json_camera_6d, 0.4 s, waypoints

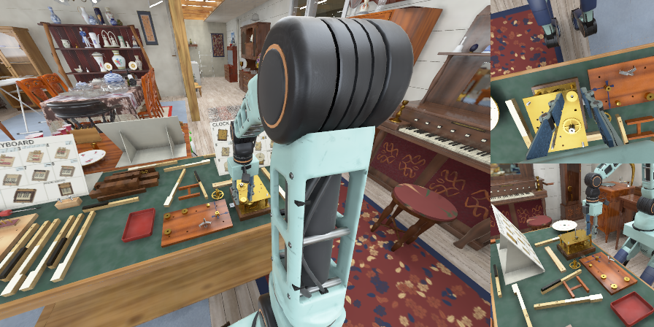R -7 134 648, 0 82 58, -93 21 -30, 42. Base. Camera 603, 0 -81 -58
{"arm": {"position": [-0.007, 0.134, 0.648], "rotation": [0.369, 0.537, -0.759, -0.929, 0.214, -0.301], "gripper": 0.042}, "base": [0.000, 0.000, 0.000]}

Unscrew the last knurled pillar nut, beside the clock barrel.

{"arm": {"position": [-0.008, 0.134, 0.648], "rotation": [0.369, 0.546, -0.752, -0.930, 0.209, -0.304], "gripper": 0.002}, "base": [0.000, 0.000, 0.000]}
